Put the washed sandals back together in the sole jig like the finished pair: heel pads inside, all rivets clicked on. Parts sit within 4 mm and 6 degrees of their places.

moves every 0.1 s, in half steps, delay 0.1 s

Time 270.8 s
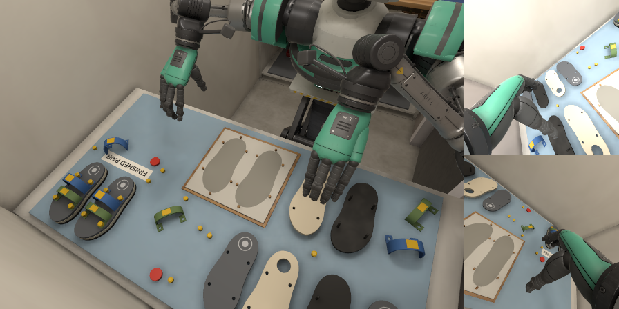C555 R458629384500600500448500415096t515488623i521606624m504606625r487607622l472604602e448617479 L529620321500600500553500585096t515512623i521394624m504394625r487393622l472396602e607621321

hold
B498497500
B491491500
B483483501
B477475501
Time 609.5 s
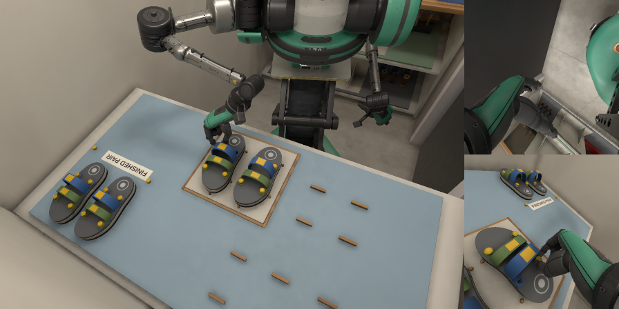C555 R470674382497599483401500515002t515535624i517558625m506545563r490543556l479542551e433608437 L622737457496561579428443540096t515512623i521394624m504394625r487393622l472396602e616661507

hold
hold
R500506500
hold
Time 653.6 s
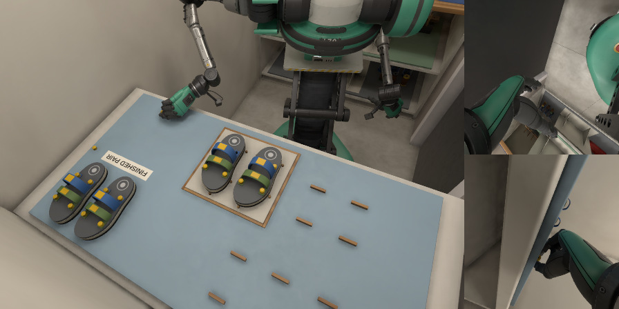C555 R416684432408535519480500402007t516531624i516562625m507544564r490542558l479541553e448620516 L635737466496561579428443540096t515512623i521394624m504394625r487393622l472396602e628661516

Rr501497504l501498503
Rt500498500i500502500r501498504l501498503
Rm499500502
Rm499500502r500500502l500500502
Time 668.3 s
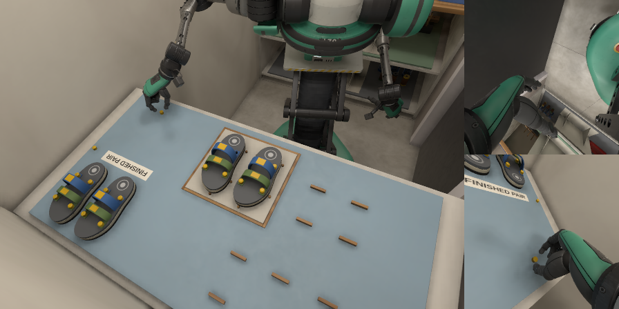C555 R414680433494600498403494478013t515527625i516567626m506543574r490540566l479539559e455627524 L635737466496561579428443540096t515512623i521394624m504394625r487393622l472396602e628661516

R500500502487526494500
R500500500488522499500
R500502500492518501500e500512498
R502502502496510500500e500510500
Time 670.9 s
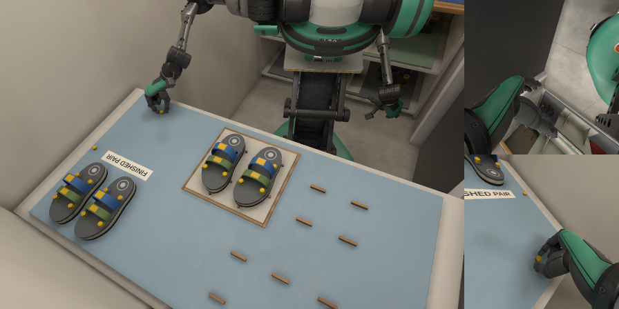C555 R414683433496599488400496499004t515532625i516560626m506543574r490540566l479539559e454629523 L635737466496561579428443540096t515512623i521394624m504394625r487393622l472396602e629661516

Rt500503499i500497499
Rt501508497i501493497m500500499r500500499l500501499
Rt501509497i501492497m501500497r500500497l501500497
Rt501510497l501500497
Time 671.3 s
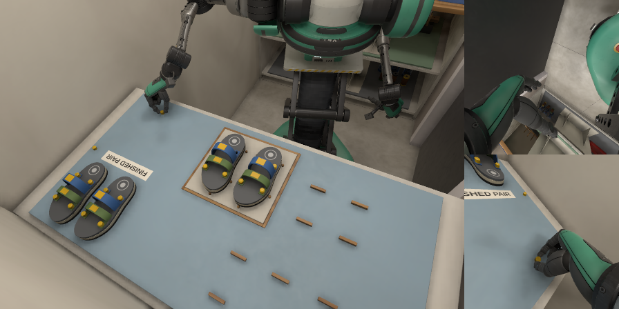C555 R414683433496599488400496499003t515533625i516558625m506543573r490540565l479539559e454629523 L635737466496561579428443540096t515512623i521394624m504394625r487393622l472396602e629661516

Rm500500497r500500497l501500497
Rm500500497r500500497l500500498
Rm500500497r500500497l500500498
hold
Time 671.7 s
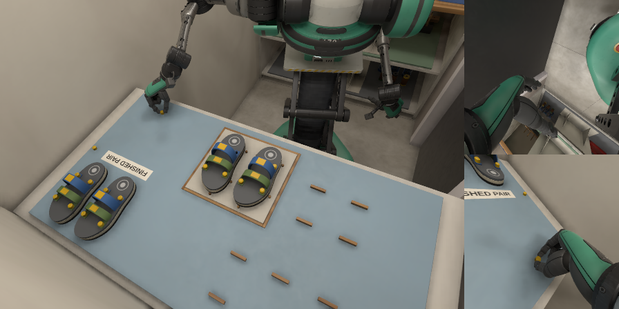C555 R414683433496599488400496499002t515533624i516558626m506543569r490540561l479539555e454629523 L635737466496561579428443540096t515512623i521394624m504394625r487393622l472396602e628661516

Rm500500497r500501498l500501498
R498502500
R496498502
R496496502i501492498m500501498r499501499l500501499
R500492500t501507498i501493498
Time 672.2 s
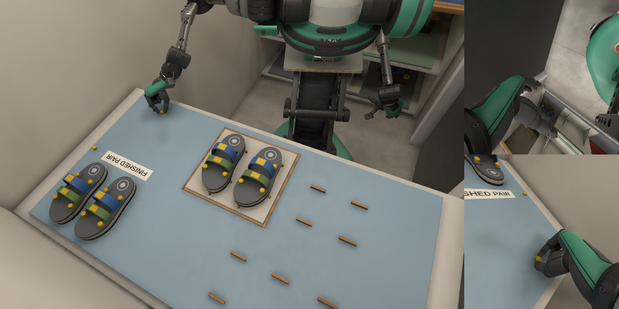C555 R413683433496599488400496499002t515534624i516558626m507544566r490541559l479540553e455629524 L635737466496561579428443540096t515512623i521394624m504394625r487393622l472396602e628661516

Rt501505499i501494498m500501500l500501500
Rm500500502r500500501l500500501
R500498500l500499502
Rt501507499i501495499m500499502r500500502
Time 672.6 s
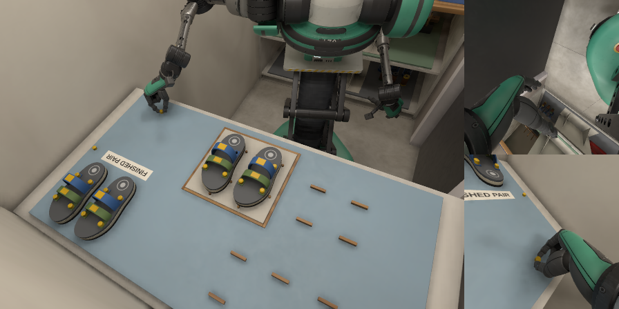C555 R413682433496599488400496499003t515533625i516558626m507545566r490541559l478541553e455629524 L635737466496561579428443540096t515512623i521394624m504394625r487393622l472396602e628661516

hold
R502498496
R509498491
R520498486500502500500
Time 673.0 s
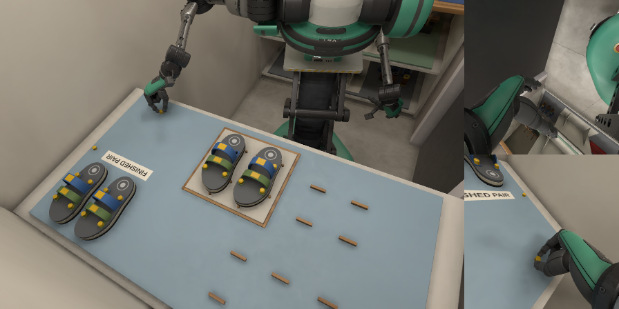C555 R414682433496599488400496499002t515534625i516559626m507544568r490541560l478540554e454629523 L635737466496561579428443540096t515512623i521394624m504394625r487393622l472396602e628661516

R528496481
R535498476500504500500
R540500469500504500500
R543500463500504500500e475500459
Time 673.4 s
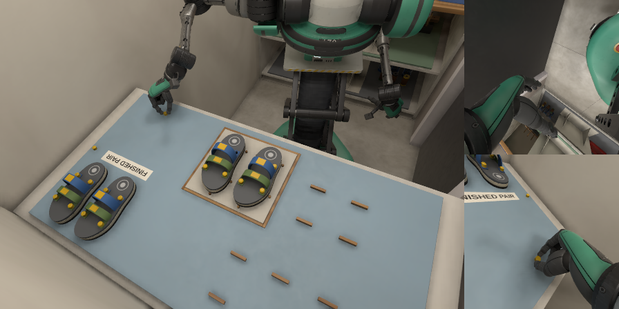C555 R420681428496599488400496502002t515534625i516559626m507544568r490541560l478540554e450628518 L635737466496561579428443540096t515512623i521394624m504394625r487393622l472396602e628661516

R545498457500506500500
R547498457500506500500
R549500460500506500500t500505498
R549498460500506500500
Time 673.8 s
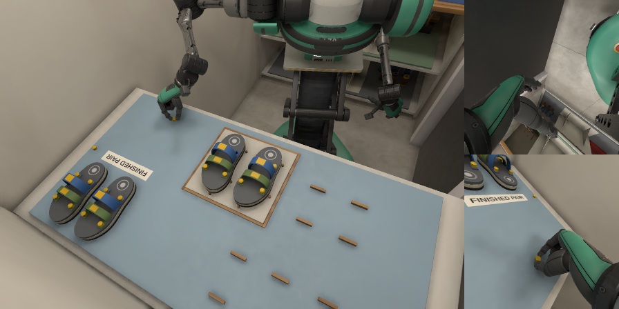C555 R430681420495599488400495506002t515534625i516559626m507544568r490541560l478540554e444626506 L635737466496561579428443540096t515512623i521394624m504394625r487393622l472396602e628661516

R549498462500506498500
R549500462500506498500
R549500460500506500500
R549500460500506500500
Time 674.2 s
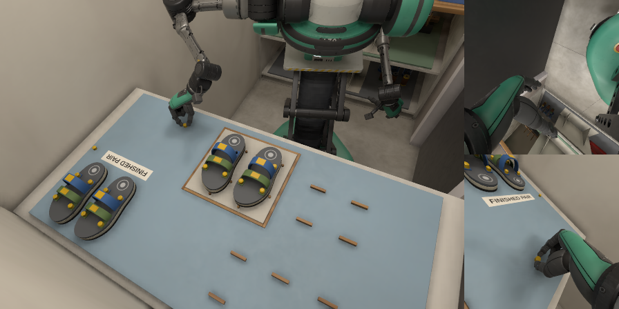C555 R440681411494599488401496510002t515534624i516559626m507544568r490541560l478540554e439621491 L635737466496561579428443540096t515512623i521394624m504394625r487393622l472396602e628661516

R547500461
R540498467502504498500
R531498474500504498500
R520500484500504500500
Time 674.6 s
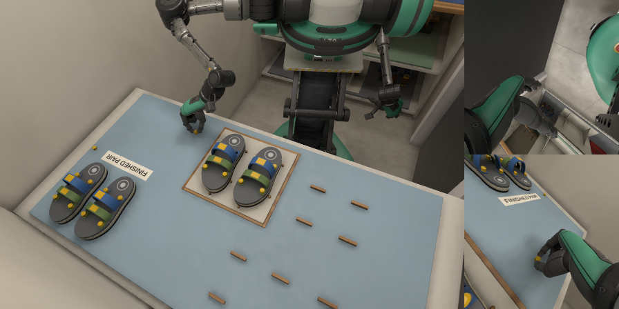C555 R450681403494599489401496514002t515534624i516559626m507544568r490541560l478540554e438617477 L635737466496561579428443540096t515512623i521394624m504394625r487393622l472396602e628661516

hold
hold
hold
R506492497
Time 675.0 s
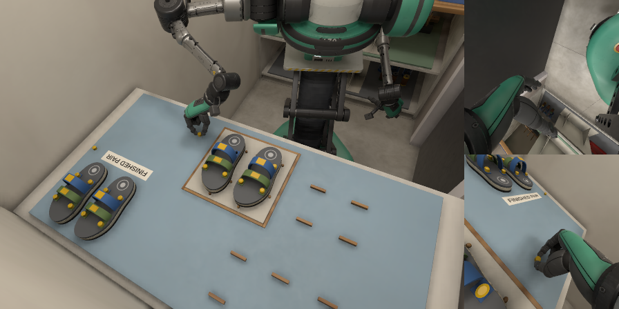C555 R451681402494599489401496515002t515534624i516559626m507544568r490541560l478540554e438616475 L635737466496561579428443540096t515512623i521394624m504394625r487393622l472396602e628661516

R513486491
R520476484498502500500
R526468481498504498500
R529466477500506498500
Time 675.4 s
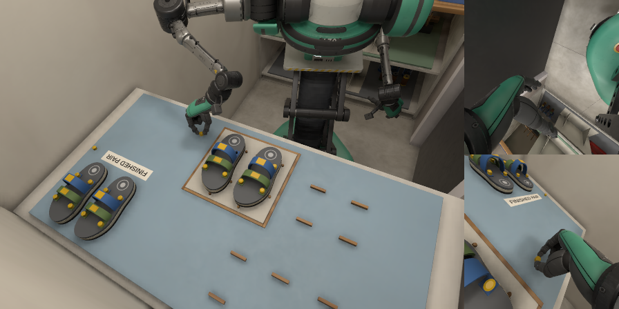C555 R455677400494599488401496516002t515534624i516559626m507544568r490541560l478540554e438615471 L635737466496561579428443540096t515512623i521394624m504394625r487393622l472396602e628661516

R531470476500506500500
R538476472500504500500
R542482469500504500500e515476441
R546488467500504500500e520474436
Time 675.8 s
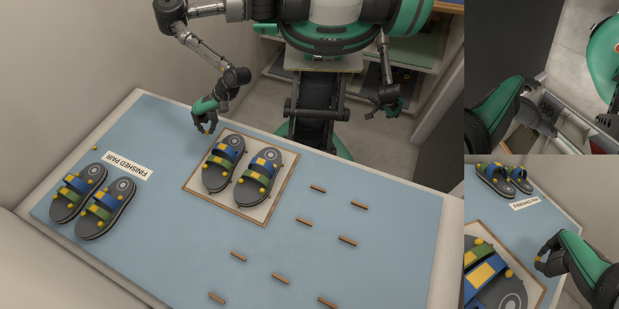C555 R462672394494599488402496520002t515534624i516559626m507544568r490541560l478540554e440611460 L635737466496561579428443540096t515512623i521394624m504394625r487393622l472396602e628661516

R550490466
R552496466
R555498464
R555500464
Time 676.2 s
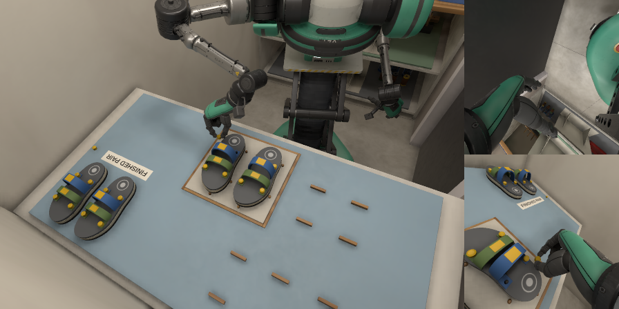C555 R473670387493599488402496522002t515534624i516559626m507544568r490541560l478540554e446607446 L635737465496561579428443540096t515512623i521394624m504394625r487393622l472396602e629661516

R555502464t502505499i501493498
R552502466t502506499i501492497e539478446
R548500465t501507498m500500499r500500499e542472449
R547498463t501509498i501492497l501501499e544472453
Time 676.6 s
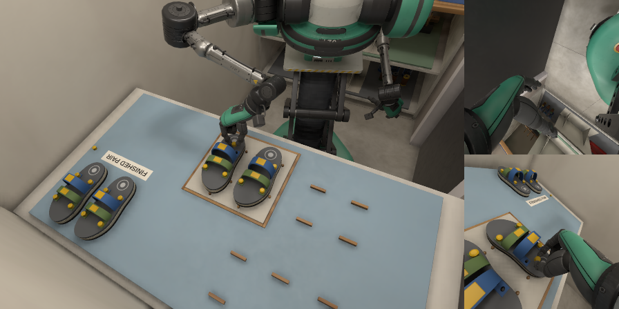C555 R484670379493599488402496522003t516533625i516557626m507544568r490541560l478540554e454603434 L635736465496561579428443540096t515512623i521394624m504394625r487393622l472396602e628661516

R546502465m500501498r500501498e546476455
R540496465t500509498r500501498l500501498e543478463
R534502472m500500498
R527502475
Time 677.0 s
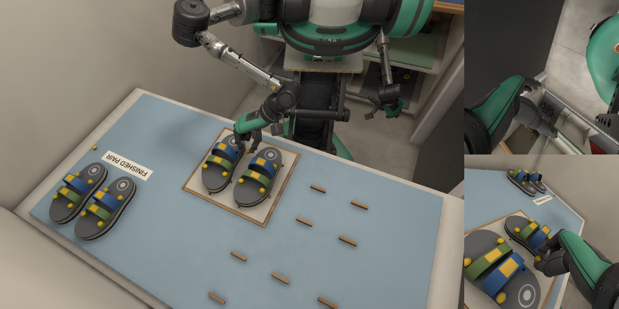C555 R493671372493599488402496522003t515533625i516558626m507545566r490542558l478541553e463600425 L635737466496561579428443540096t515512623i521394624m504394625r487393622l472396602e628661516

R520502480t500508498
R514500486t501505498i501495498m500500501l501500501
R509498491m500500502r500500501l501499501
R505498495t501506498r500499502l501499502
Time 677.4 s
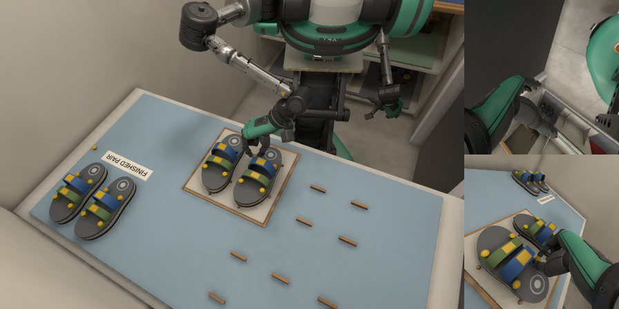C555 R497671368494599488402496521003t515533625i516558625m507544565r490542558l479541553e466601422 L635737465496561579428443540096t515512623i521394624m504394625r487393622l472396602e628661516

Rm500500502
hold
hold
R500502500
R502506502
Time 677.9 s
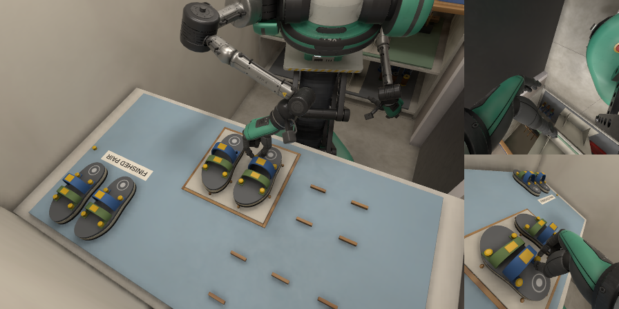C555 R498671367494599488402496521003t515533624i516558625m507544568r490541560l479540554e467601422 L635737466496561579428443540096t515512623i521394624m504394625r487393622l472396602e628661516

R502508502
R500508502
hold
hold
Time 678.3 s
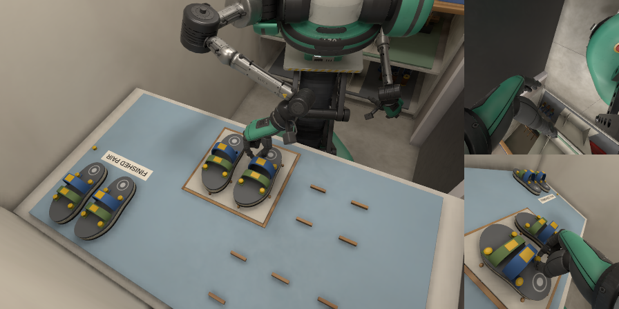C555 R498673368494599488402496521003t515533624i516558625m507544568r490541560l479540554e467602422 L635737466496561579428443540096t515512623i521394624m504394625r487393622l472396602e628661516

hold
R500500500
R498502498
R498504498
R498504500
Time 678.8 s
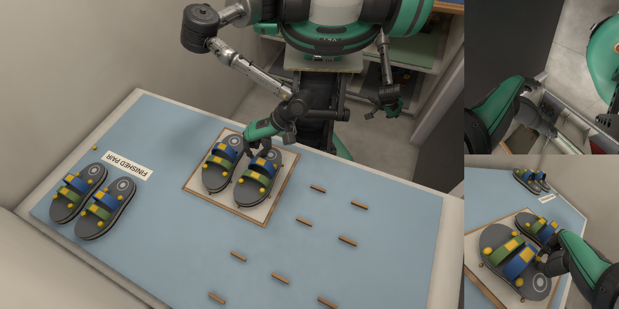C555 R498673367494599488402497521003t515533625i516558625m507544568r490541560l479540554e467602422 L635737466496561579428443540096t515512623i521394624m504394625r487393622l472396602e628661516

R498504500
hold
hold
Rt500508498i501493498
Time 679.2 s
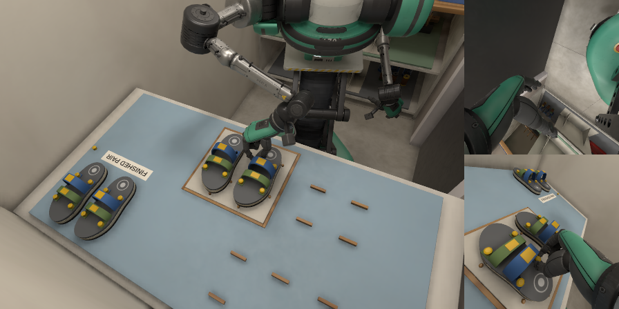C555 R498674367494599488402496521003t515533624i516558625m507544568r490541560l479540554e467602422 L635737466496561579428443540096t515512623i521394624m504394625r487393622l472396602e628661516

R500502498t500509498i501492498m500500499r500501499l500500499
R500504498t501510498m500500498r500501498l500501499
R500506500i501491497m500500497l500501498
Rt502512496i502488496r500501498
